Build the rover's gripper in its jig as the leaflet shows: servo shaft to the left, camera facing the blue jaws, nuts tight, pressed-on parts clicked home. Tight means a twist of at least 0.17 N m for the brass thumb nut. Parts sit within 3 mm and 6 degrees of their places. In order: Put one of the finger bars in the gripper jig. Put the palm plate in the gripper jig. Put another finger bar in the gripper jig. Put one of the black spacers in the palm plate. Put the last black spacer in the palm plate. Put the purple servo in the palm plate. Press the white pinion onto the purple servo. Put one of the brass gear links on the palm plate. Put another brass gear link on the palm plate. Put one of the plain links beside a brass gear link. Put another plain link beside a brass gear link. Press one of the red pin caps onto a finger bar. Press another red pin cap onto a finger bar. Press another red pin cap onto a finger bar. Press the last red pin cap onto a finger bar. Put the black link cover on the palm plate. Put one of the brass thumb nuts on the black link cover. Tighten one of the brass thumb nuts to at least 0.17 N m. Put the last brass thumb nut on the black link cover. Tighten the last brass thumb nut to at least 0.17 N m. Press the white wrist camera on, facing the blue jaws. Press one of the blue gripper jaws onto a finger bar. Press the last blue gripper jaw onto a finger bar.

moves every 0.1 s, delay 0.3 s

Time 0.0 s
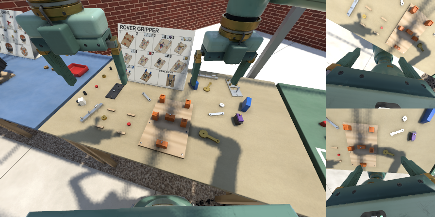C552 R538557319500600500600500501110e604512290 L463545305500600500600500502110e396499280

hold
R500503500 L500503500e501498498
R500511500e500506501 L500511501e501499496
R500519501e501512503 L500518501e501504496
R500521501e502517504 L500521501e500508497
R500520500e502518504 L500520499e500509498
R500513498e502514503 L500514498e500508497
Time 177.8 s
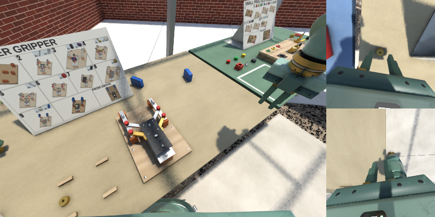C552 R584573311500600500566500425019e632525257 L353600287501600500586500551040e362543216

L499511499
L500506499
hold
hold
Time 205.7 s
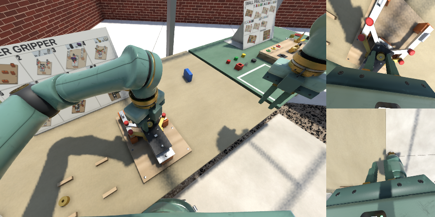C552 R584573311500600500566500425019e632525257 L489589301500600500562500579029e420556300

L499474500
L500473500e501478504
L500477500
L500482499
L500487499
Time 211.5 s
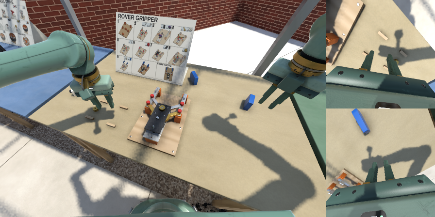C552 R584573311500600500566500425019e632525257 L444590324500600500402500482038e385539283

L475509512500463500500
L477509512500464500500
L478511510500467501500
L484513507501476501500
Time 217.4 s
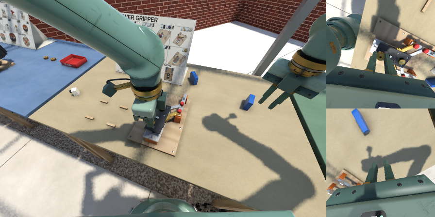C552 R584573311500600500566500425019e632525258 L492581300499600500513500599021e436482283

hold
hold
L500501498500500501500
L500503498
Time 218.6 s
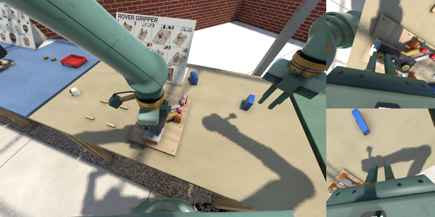C552 R584573311500600500566500425019e632525257 L493588299499600500510500599021e445482282

L501501499500530500500
L501501498500542500500
L501501498499552499500e481518515
L501501498499556499500
L501501498499557500500
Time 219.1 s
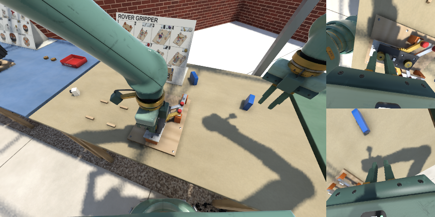C552 R584573311500600500566500425019e632525257 L493588299499600500531500595021e442484284

L500501499500557500500
L500501499500556499500
L500502500499556500500
L500502500499557500500
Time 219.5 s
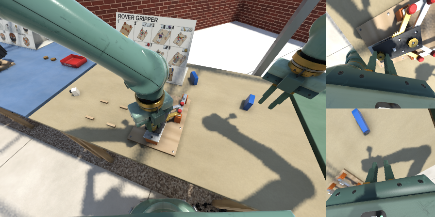C552 R584573311500600500566500425019e633525257 L493588299499600501590501543021e434492290

L501502500500557499500
L501502500500556499500
L501502500500557500500
L501502500500558500500
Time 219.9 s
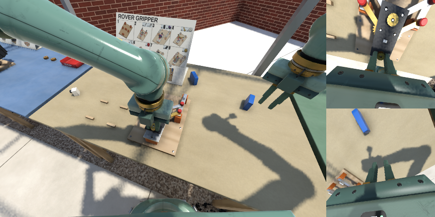C552 R584573311500600500566500425019e632525257 L492588299500600501592501460020e427503296

L501502500499557500500
L501501499499556500500
L501501499500556499500
L501502499500556499500
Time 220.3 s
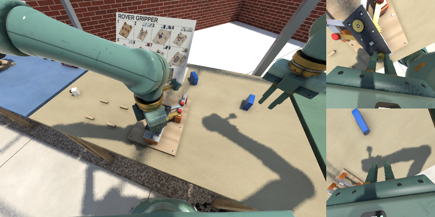C552 R584573311500600500566500425019e633525257 L492588300500600501530501405020e423513299

L501501499500557500500
L501501499500557500500
L501502499499557499500
L501502499499557499500e499528502
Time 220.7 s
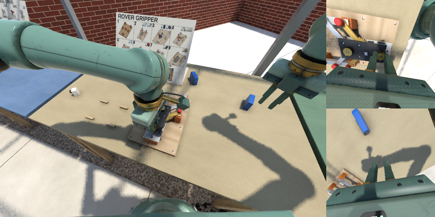C552 R584573311500600500566500425019e632525257 L492588300500600500449500414020e421522301

L501502499500556500500
L501502499500556500500
L501502499499557500500
L501502499499557500500e503527500
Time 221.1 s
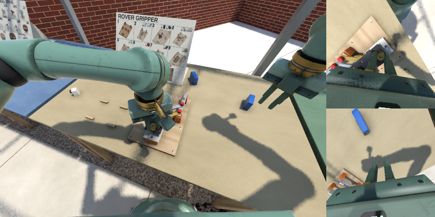C552 R584573311500600500566500425019e632525257 L493589300500600500401500483020e420532302

L501502499500557500500
L500502499500556499500
L500502499500556499500
L500502499500557500500e505526497
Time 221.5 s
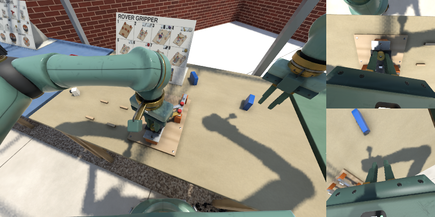C552 R584573311500600500566500425019e632525257 L493589300499600499422500562020e421542303

L500502499500556500500
L500502499500555500500
L500502499500548500500
L501502500499536500515
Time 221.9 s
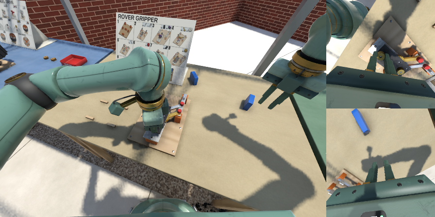C552 R584573311500600500566500425019e632525257 L493589299499600500495500600020e423551302

L501502500499521500510
hold
hold
L499499499500498499500
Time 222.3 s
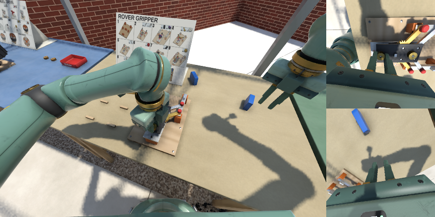C552 R584573311500600500566500425019e632525257 L493589299499600500561500579028e425558301

L499498499500486499500e498498500
L499497500500471500500
L499498500500456500500
L499499500500447500500e493482503
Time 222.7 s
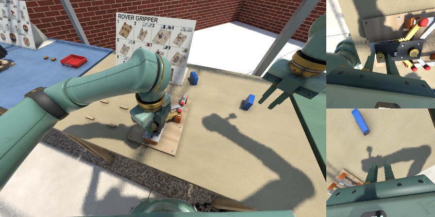C552 R584573311500600500566500425019e632525257 L493589299500600500565500576030e425559301

L500499500500443500500
L500500500500443500500
L500500500501443500500
L500499499501443500500e496480501
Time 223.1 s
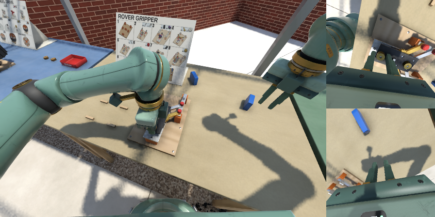C552 R584573311500600500566500425019e632525257 L493589299500600500509500600030e423553302

L500499499500442499500
L500499499500442499500
L500500500500444500500
L500499500500444500500
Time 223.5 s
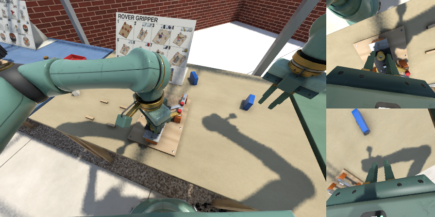C552 R584573311500600500566500425019e632525257 L493589299500600500430499572030e421543303

L500499500500443500500
L500499499500442500500e501481499
L500499499500443500500
L500499499500443500500
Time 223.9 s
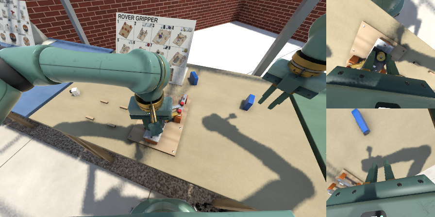C552 R584573311500600500566500425019e632525257 L493589300500600500400500493030e420533302

L500499499500443500500
L500499499500443500500
L500499500500442500500
L499499500500443499500
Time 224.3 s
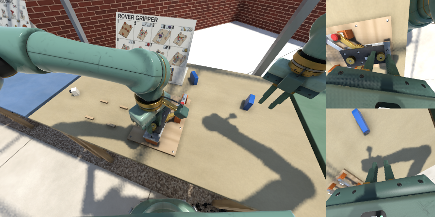C552 R584573311500600500566500425019e632525257 L493588299500600500442500419030e421523301

L499499499500443499500
L500499499499442500500
L500499499499443500500
L500499500500443500500
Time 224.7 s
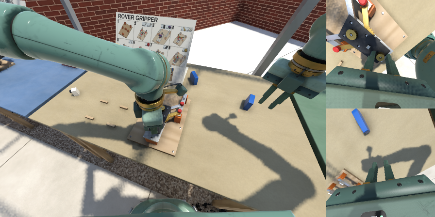C552 R584573311500600500566500425019e632525257 L493588299500600500525500403030e423513299

L500500500500442500500
L500499499500443500500
L500499499500444500500
L500499499500443500500
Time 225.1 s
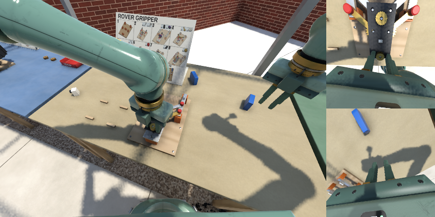C552 R584573311500600500566500425019e632525257 L493588299500600500590500457030e427502296

L500500500500442500500
L500500500500443500500
L500499499500444500500
L499499499500444500500
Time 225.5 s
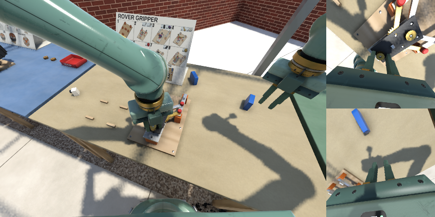C552 R584573311500600500566500425019e632525257 L493588299500600500591500542030e434492290

L500499500500452500500e523482482
L500499500500464500480e527484480
L500500500501480500500
hold
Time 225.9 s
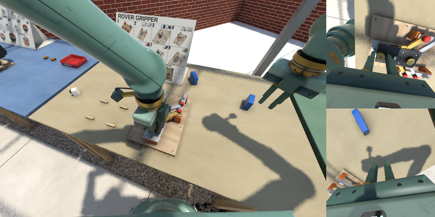C552 R584573311500600500566500425019e632525257 L493589299500600499527501596030e443483283

L500500499500500500500
hold
hold
hold
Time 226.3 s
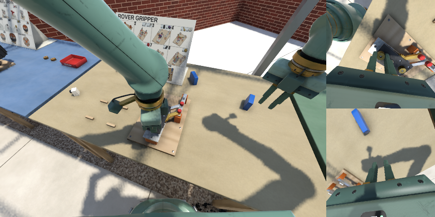C552 R584573311500600500566500425019e632525257 L493588299500600500492500600020e450479278

hold
L500500499500515500500
L500500499500530500500
L499500499500543500500
L499500499499552500500
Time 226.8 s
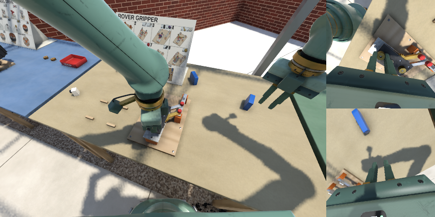C552 R584573311500600500566500425019e632525257 L493588299500600500493500600020e451479277

L499500499499556500500
L499500500499556500500e470528523
L500500500500556500500
L500500501500557500500
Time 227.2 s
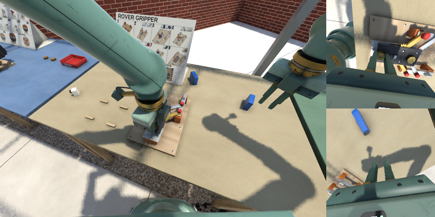C552 R584573311500600500566500425019e632525257 L493588299500600500552500586020e443483284

L500500501500556500500
L500500500499556500500
L500500500499556500500
L501500500500556500500
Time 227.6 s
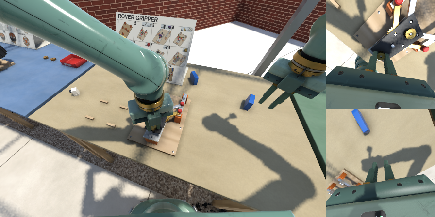C552 R584572311500600500566500425019e632525257 L493588299500600500599500517020e432495292

L501500500500557500500
L501500500500557500500
L501500499500556499500
L501500499500556499500
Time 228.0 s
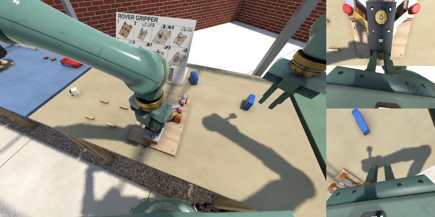C552 R584572311500600500566500425019e633525257 L492588299500600500577500437020e426505297

L501500499500556500500
L502500499500556500500
L501500498499556500500
L501500498499556500500
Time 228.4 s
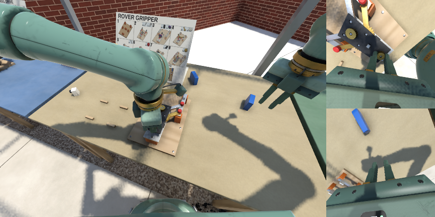C552 R584573311500600500566500425019e633525257 L492588299500600500502500400020e422515300

L501500497500557500500
L501500498500557500500
L501500497499556500500
L501500497499556500500
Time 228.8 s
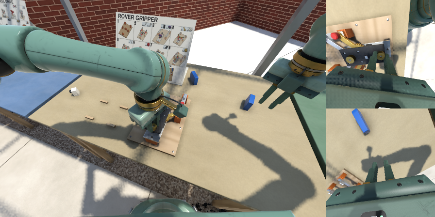C552 R584573311500600500566500425019e632525257 L492588300500600500426500433020e421525302

L500500497499557500500
L500500497499557500500
L500500497499556500500
L500500497500556500500
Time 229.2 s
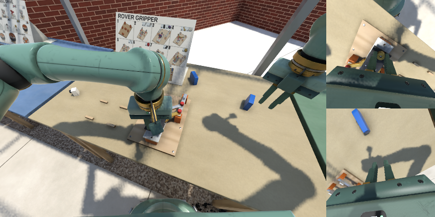C552 R584573311500600500566500425019e632525257 L493588300500600501401500512020e420534302

L500500497500557500500
L499500498500557500500
L499500498500557500500
L499500498500556501500e506523497
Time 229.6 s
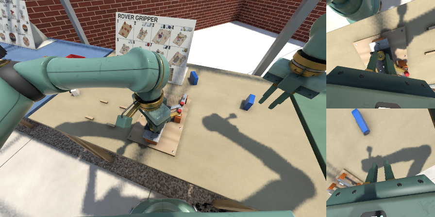C552 R584573311500600500566500425019e632525257 L493589299500600501444500583020e421543302

L499500499500547501500
L499500499499536500515
L500500499499520500510
L500500499500507500500
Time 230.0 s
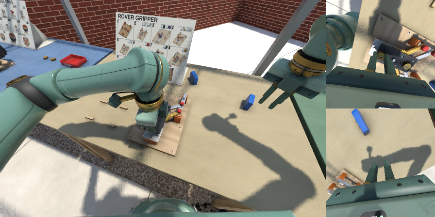C552 R584573311500600500566500425019e632525257 L493589299500600501527499596020e423553302

L500500499500501500500
L500499499500497500500
L500499499500485500500
L500499500500471500500
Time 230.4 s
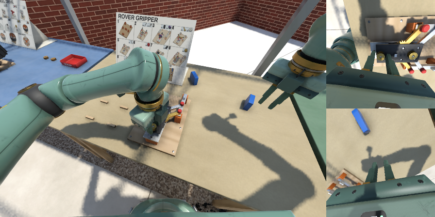C552 R584573311500600500566500425019e632525257 L493589299500600500558500582030e424557301

L500500500499457500500
L500499500500447500500e495482502
L499499499500444500500
L500499499500443500500
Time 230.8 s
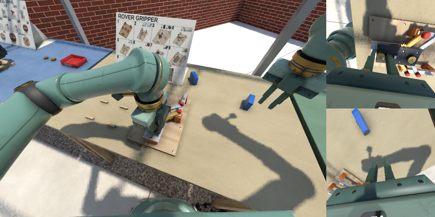C552 R584573311500600500566500425019e632525257 L493589299500600500538500592030e423554301

L500499499500442500500
L500499499500443500500
L500499499500443500500e498480500
L500499500500442500500
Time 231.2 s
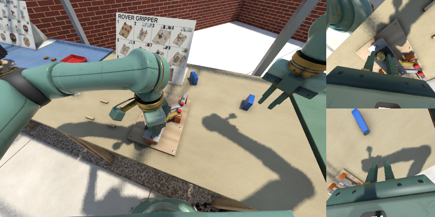C552 R584573311500600500566500425019e632525257 L493589299500600500457500590030e421545302

L500500500500443500500
L500499500500444500500
L500499499500443500500
L500499499500443500500
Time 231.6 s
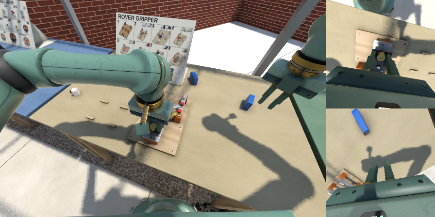C552 R584573311500600500566500425019e632525257 L493589299500600500403500524030e420535303

L500499499500443500500
L500500500500442500500
L500500500500442500500e504482497
L500499500500443500500
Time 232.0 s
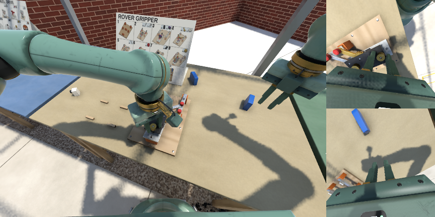C552 R584573311500600500566500425019e632525257 L493589300500600500418500442030e421525302

L499499499500443500500
L500499499500443500500
L500499499500442500500
L500499500500442500500
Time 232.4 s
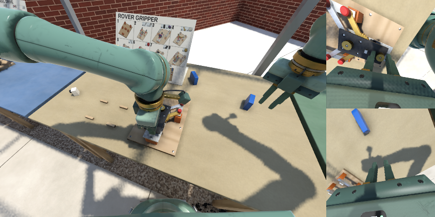C552 R584572311500600500566500425019e632525257 L493589299500600500492500400030e423515300

L500500500500443500500
L499500500500443500500
L499499499500442500500
L500499499500443499500
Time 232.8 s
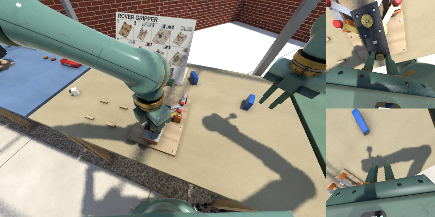C552 R584572311500600500566500425019e632525257 L493588299500600500572500430030e427504296

L500499499500444499500
L500499499500443500500
L500499500500443500500
L500499500500443500500
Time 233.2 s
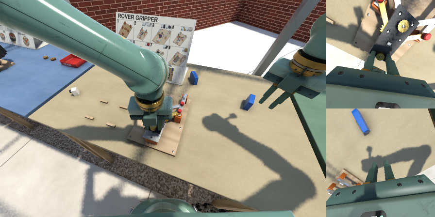C552 R584572311500600500566500425019e632525257 L492589299500600500600500510030e432494292

L500499500500443500500
L500499499500445500500
L500499499500453500500e526484481
L500500499500463500480
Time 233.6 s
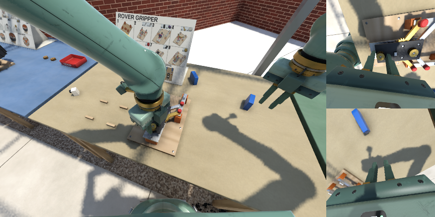C552 R584572311500600500566500425019e632525257 L493589299500600500556500583030e441485285

L500500500500480500500
hold
L500499499
hold
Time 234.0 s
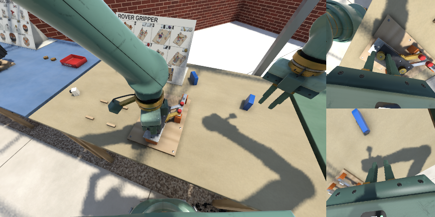C552 R584573311500600500566500425019e632525257 L493589299500600500488500599030e452478277

hold
hold
hold
hold
hold
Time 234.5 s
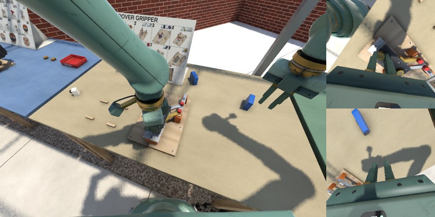C552 R584573311500600500566500425019e632525257 L493589299500600500483500598020e453478276

hold
L500499498500514500500
L500499498500530500500e483507512
L500499499500543500500
L500499499500551499500
L500499499500555499500
L500499499500556500500e469527524
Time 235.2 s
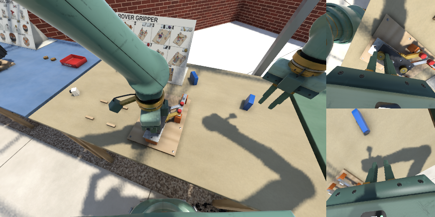C552 R584573311500600500566500425019e632525257 L493589299500600500504500600020e450479278

L500499500500556500500
L500499500500555500500
L500499499499554500500
L500499499499555500500
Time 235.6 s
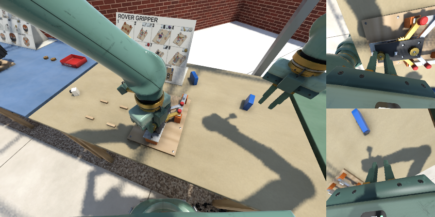C552 R584573311500600500566500425019e632525257 L493589299500600500575500566020e438487287

L500499499500555500500
L501500499500555500500
L501499499500556500500
L501499499500556500500
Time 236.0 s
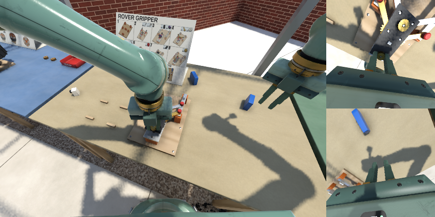C552 R584573311500600500566500425019e632525257 L492589299500600500599500488020e430498294

L501499499500555499500
L501499499499555499500
L501500498499555499500
L501500498500555500500
